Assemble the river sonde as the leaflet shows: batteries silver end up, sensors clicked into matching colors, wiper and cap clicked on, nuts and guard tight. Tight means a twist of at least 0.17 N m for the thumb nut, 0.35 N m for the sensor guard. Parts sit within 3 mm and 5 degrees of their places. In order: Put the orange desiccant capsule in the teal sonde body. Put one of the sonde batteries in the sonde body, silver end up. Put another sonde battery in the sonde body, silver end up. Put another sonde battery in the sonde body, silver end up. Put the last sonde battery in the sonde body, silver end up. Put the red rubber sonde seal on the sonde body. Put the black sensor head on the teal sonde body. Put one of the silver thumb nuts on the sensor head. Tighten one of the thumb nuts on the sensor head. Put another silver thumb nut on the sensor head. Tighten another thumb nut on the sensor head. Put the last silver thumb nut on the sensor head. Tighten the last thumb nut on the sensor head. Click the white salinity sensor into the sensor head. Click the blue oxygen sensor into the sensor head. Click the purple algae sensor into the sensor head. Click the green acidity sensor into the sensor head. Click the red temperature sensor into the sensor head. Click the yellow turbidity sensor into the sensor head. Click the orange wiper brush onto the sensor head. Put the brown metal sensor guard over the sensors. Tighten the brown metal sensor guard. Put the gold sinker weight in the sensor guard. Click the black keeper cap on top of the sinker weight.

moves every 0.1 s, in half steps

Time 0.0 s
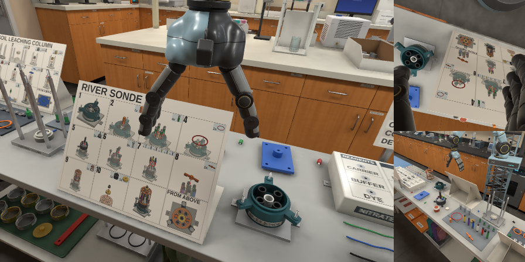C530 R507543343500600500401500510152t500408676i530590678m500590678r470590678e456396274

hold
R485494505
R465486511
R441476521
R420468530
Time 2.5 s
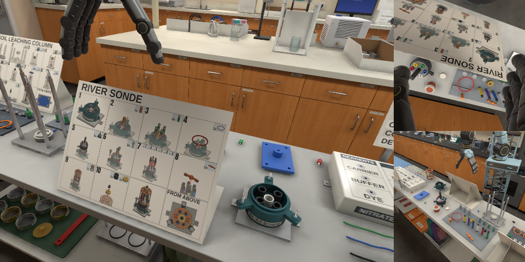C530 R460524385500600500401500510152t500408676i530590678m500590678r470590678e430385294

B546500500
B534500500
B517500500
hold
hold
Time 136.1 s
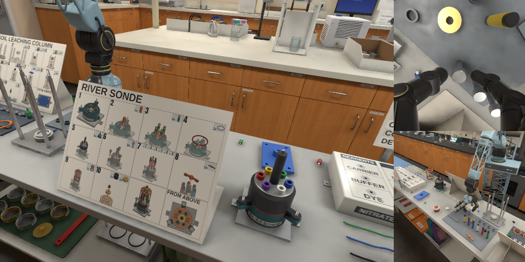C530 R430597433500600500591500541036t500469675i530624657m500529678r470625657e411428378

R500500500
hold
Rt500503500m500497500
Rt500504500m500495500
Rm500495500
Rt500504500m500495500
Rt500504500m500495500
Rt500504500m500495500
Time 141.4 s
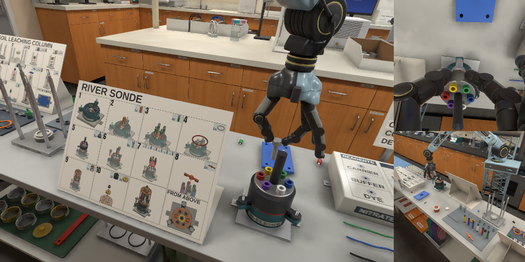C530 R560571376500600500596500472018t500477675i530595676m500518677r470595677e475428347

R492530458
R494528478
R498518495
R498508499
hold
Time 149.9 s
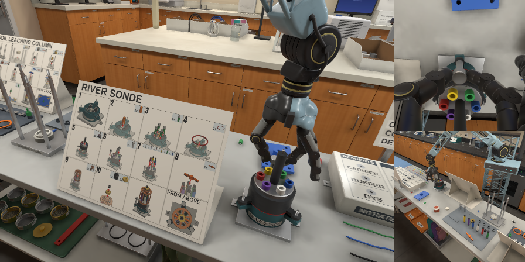C530 R559582372499600500593500464019t500478675i530594676m500520678r470595676e479433347

R500500500500530500500
R500500500500532500500
R498500499500530500500
R498500499501530498500
R500500500500530500500
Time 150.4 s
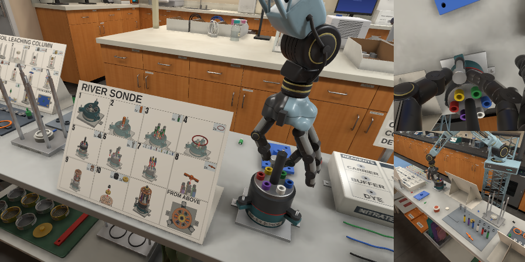C530 R559582372500600500582500442019t500478675i530594676m500520678r470595676e477433350

R500500500500530500500
R500500500498524499500
hold
R500500500500502500500
hold
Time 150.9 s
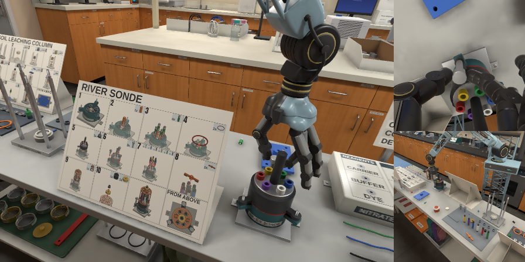C530 R559582372500600500571500430019t500478675i530594676m500520678r470595676e476434352

hold
Rt500503499m500494498
Rt500499500m500499500
Rm500501500
hold
Rt500499500m500501500
Rm500501500
Rt500496500m500503500
hold
Ri500510495r500510495
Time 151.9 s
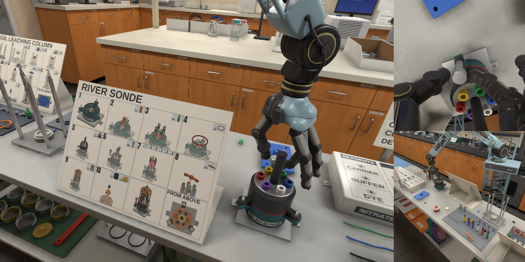C530 R559582372500600500571500430028t500473676i530595676m500525678r470595676e476434352

Ri500517491r500517491
Ri500517490m500501500r500517490
Ri500516489r500516490
Ri500513491r500513491
Ri500509493r500510492
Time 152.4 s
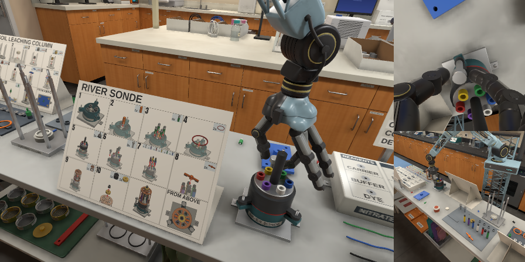C530 R559582372500600500571500430030t500472676i530621660m500526678r470621661e476434352

Ri500506495
Rr500503497
Ri500503497r500504496
Ri500505496
hold
Rr500503497
hold
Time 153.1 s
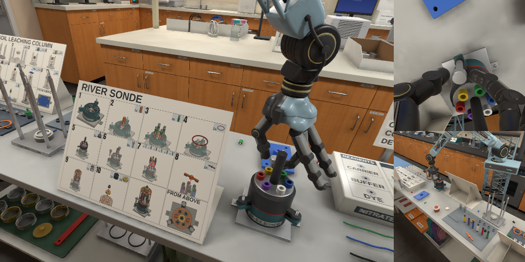C530 R559582372500600500571500430030t500472676i530623659m500526678r470621660e476434352

hold
R498500499500460500500
R498500499500418500500r500503497
R500498500500400500500
R500498500500398500500
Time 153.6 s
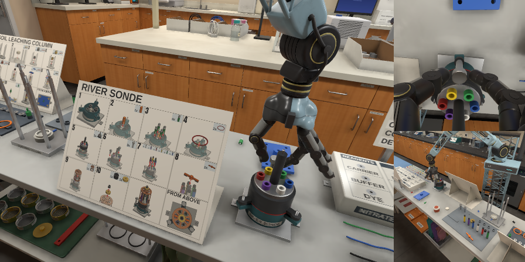C530 R559582372500600499595500470030t500472676i530623658m500526678r470620661e479432347

R499498502500398500500r500503497
R500500500500406500500
R498500499499442502500r500503497
R498500499501478503500r500503497
Rr500503497
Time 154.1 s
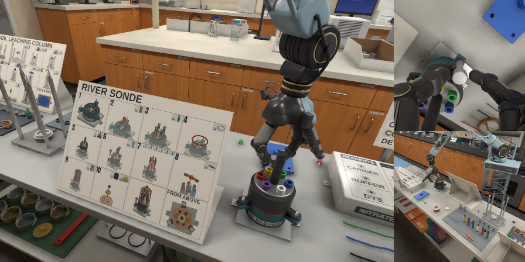C530 R559582373500600500594500533030t500472676i530623658m500526678r470617664e484431339

R500500500500502500500r500503497
Rr500505496
hold
Rt500501500i500501498m500498500r500508493
Rt500505500m500494500r500506495
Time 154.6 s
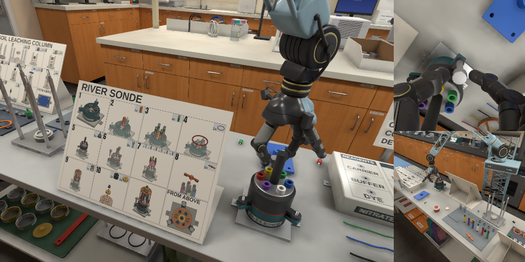C530 R559582373500600499595500532029t500473676i530622660m500525678r470621660e484431339

Rt500508500
Rt500504500m500495500
Rt500501500m500499499
Rt500503499i500504496m500491497r500499501
Rt500509497i500501499m500484494r500495504
Rt500513495i500497503m500478492r500492507
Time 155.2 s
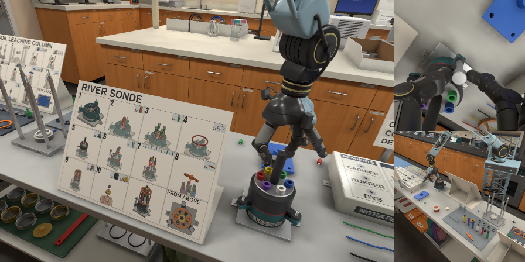C530 R559582373500600499595500532019t500478676i530617663m500520678r470621660e484431339

R498500499500504500500i500494504m500480492r500493506
R498498499500524500500t500513495i500494504m500479492r500492506
R500498500500548500500i500493505r500491506
R500498500500560500500i500492505r500493505
R499498497500560500500i500492505r500492505
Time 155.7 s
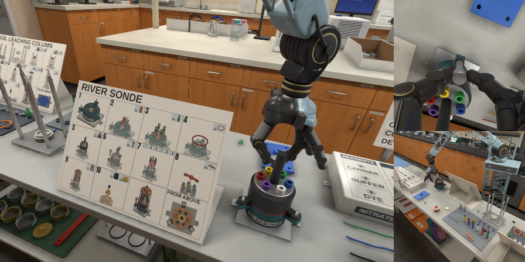C530 R559582373500600500600500499018t500478675i530606671m500520678r470610669e482432343

R499498497500560500500i500495503r500492505
R498498499500560500500i500495502r500494503
R498498499500562500500r500496502
R498498499498562499500i500496502r500496502
R498498499498560499500i500495502r500495502
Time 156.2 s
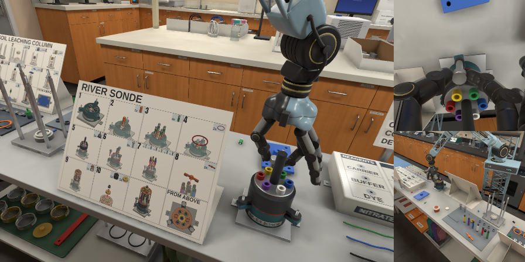C530 R559582372500600500584500446018t500478675i530599674m500520678r470601674e478433349

R498498499500556500500
R498498499500536500500i500496502r500496502
R498498499500514500500
hold
hold
Rt500506498m500489496
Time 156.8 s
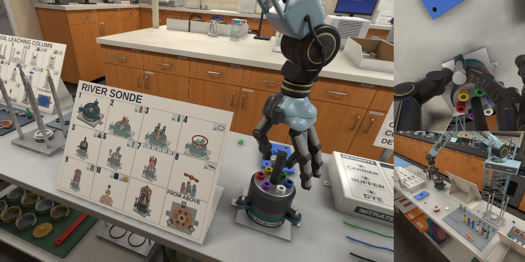C530 R559582372500600500570500429018t500478675i530595677m500520678r470596676e476435353

Rt500501500m500499500r500501500
R498500499t500499500m500501500
hold
Rt500499500m500500499
Rt500499500m500500499r500499500
Rt500495500m500503500
Rm500504500
Rt500497500i500502499r500502499
Ri500516491r500515491
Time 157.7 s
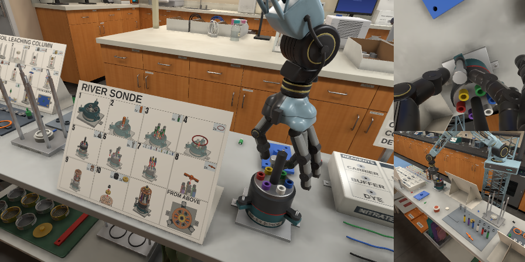C530 R558583372500600500571500429030t500472676i530595677m500526678r470596676e476435353

R500498500500478500500i500521488r500517490
R500498500500438500500i500520487r500518488
R501500498500408500500i500514489r500516489
R501500498500398500500i500509492
R500500500500398500500t500499500i500506495r500506495
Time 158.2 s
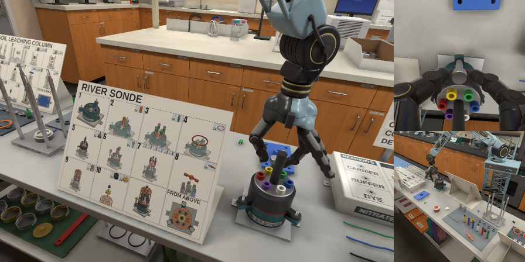C530 R559583372500600499595500470031t500472676i530619661m500526678r470621661e480432346

R499498502500400500500i500504497r500502498
R500498500500422500500r500503497
R500500500501460503500r500504496
R498500499
Rr500504496
